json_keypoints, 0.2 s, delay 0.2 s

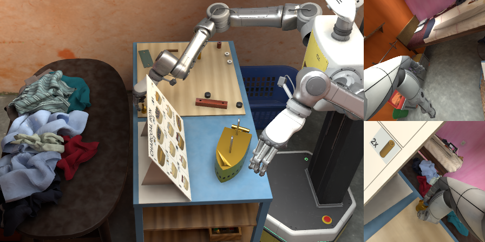R 797 -56 37, 0 0 -100, 94 34 0, 14, tips 15 30 134, 17 72 136, 7 47 80, -11 43 71. L 460 603 467, 0 0 -100, -77 -64 0, 104, tips 9 10 133, 25 -112 135, 7 -113 135, -11 -113 131. Base. Camera 797 1433 1446, -8 -70 -71, -100 8 3
{"right": {"points": [796.8, -55.7, 157.4, 780.7, -61.9, 37.5, 812.4, -50.4, 37.3], "thumb": [15.1, 29.6, 133.9], "index": [16.5, 72.0, 135.7], "middle": [7.0, 46.8, 80.3], "ring": [-11.0, 43.2, 71.5]}, "left": {"points": [460.7, 602.7, 586.9, 412.7, 563.3, 467.0, 507.8, 642.3, 466.7], "thumb": [8.8, 9.9, 133.1], "index": [24.9, -112.5, 134.8], "middle": [6.5, -112.6, 135.3], "ring": [-11.3, -113.2, 131.3]}, "base": [0.0, 0.0, 0.000]}

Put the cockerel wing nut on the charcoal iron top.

{"right": {"points": [796.6, -55.3, 157.7, 783.8, -60.4, 37.7, 808.9, -51.2, 37.6], "thumb": [15.6, 33.1, 133.9], "index": [16.5, 65.6, 135.7], "middle": [7.0, 46.9, 80.4]}, "left": {"points": [460.6, 602.5, 587.0, 412.6, 563.1, 467.1, 507.7, 642.1, 466.9]}, "base": [0.0, -0.1, 0.000]}
